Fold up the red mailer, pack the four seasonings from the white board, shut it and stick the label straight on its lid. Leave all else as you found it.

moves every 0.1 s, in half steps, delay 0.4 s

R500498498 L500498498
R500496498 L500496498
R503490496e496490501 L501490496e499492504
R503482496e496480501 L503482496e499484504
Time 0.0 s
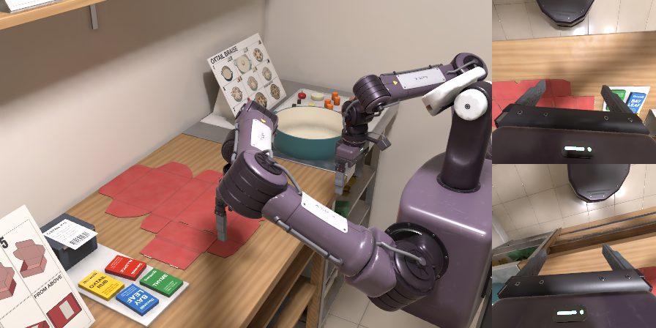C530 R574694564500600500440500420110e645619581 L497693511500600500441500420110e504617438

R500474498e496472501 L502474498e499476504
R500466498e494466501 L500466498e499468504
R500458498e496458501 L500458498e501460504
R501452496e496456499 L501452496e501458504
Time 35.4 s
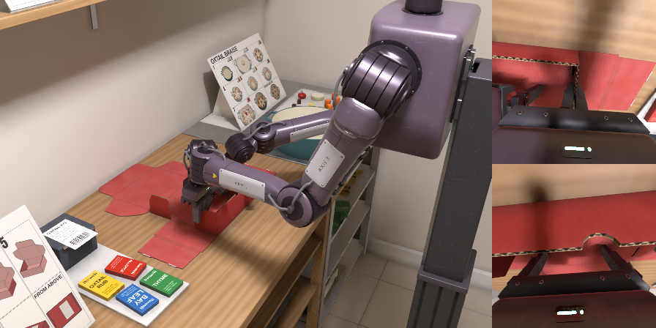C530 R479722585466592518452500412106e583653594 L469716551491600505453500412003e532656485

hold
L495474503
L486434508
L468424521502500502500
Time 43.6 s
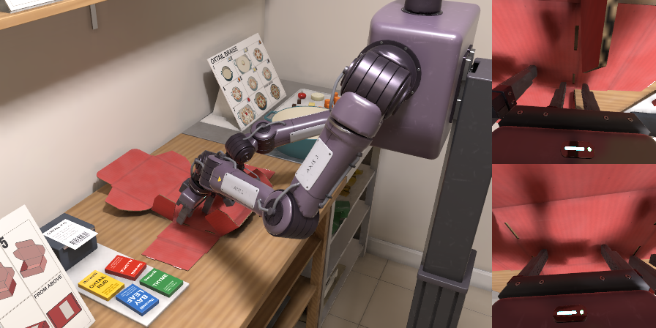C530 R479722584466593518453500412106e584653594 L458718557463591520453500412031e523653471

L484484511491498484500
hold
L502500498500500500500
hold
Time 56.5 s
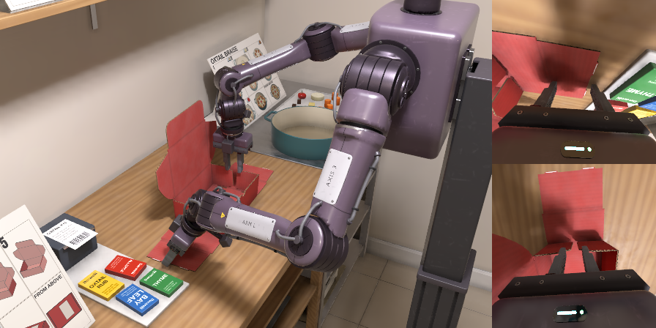C530 R494706604504599510592500460031e555609617 L455722521457586526460507409067e533649440

L511504518
L506502511
L505496507507502497500
L505488507511502494500
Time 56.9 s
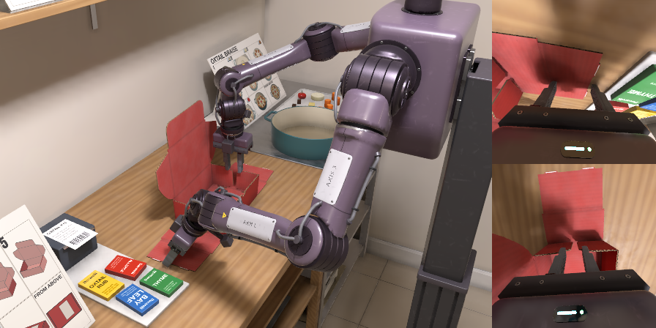C530 R494706604504599510592500460031e555609617 L455722522456586525461506408068e532650441

L503480507520502491500e503498492
L503474507526500488500
L503470507531500485500
L505468507533502485500
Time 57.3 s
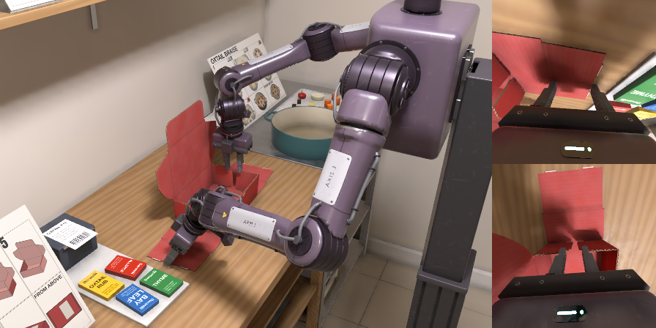C530 R493706604504599510592500460031e555609617 L456722523457586526460508409067e533650441

L508466512531502487500
L511464518522500490500
L514468523
L516472527498502502500
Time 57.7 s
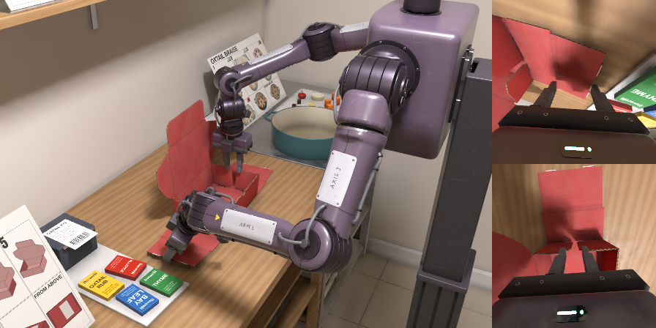C530 R493706604504599510592500460031e555609617 L456716523466582546462533413067e535649438

L517478531487502506500
L517484533480500509500
L518488536478500510500
L517490533478500512470
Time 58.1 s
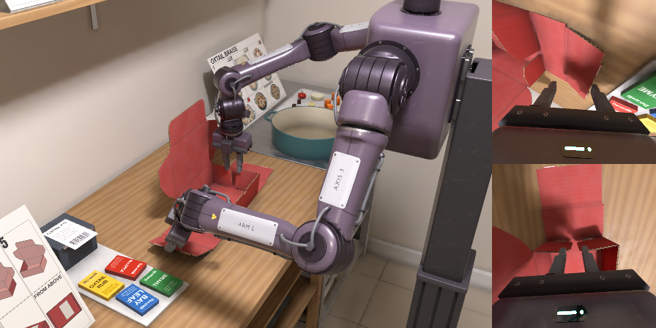C530 R493706604504599510592500460031e555609617 L457710525468579552464541416067e536649438

L515494529480500511500
L514498527483500507500
L513508520
L511516516500500500500
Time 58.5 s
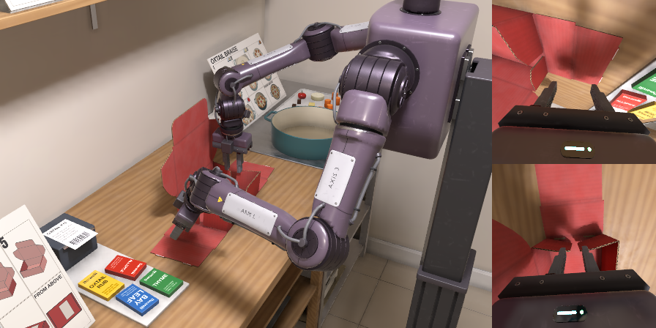C530 R493706605504599510592500460031e555609617 L460706533462584538461523411067e533651442

L513524520504500499500
L511526520504500499493
L492514478496500501500
L472498436489500506500
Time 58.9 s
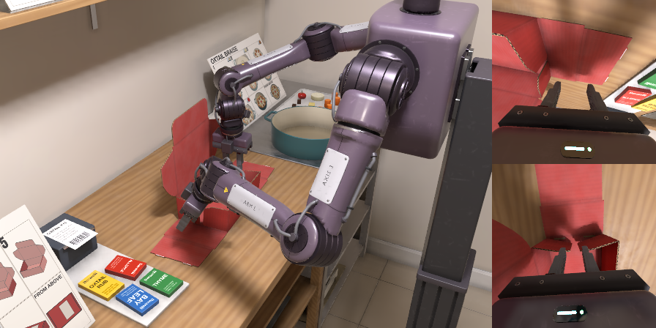C530 R493706605504599510592500460031e555609617 L463708538460586532461515409037e531652445

L476496449491502505500
L491498482
hold
L504498503500498500470
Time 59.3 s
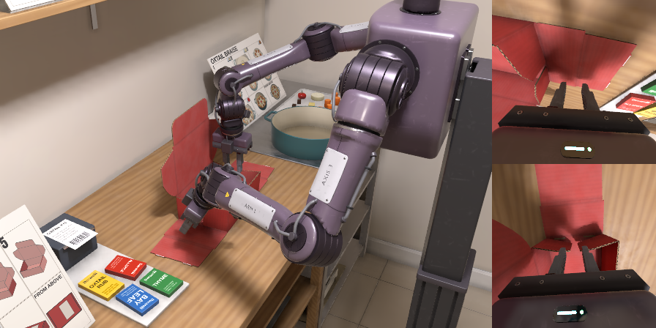C530 R493706605504599510592500460031e555609617 L461711533458586529460512409030e531650443

hold
hold
hold
hold
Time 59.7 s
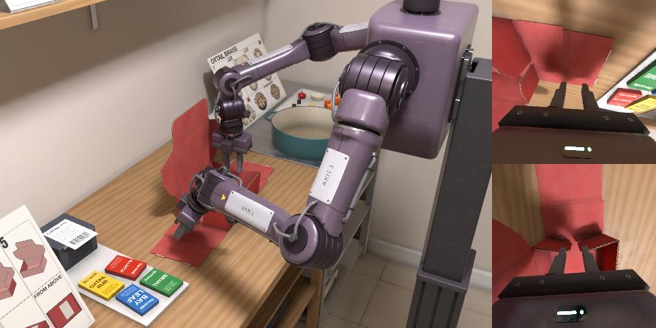C530 R493706604504599510592500460031e555609617 L459711531458586529460511409030e531650442

hold
hold
hold
hold
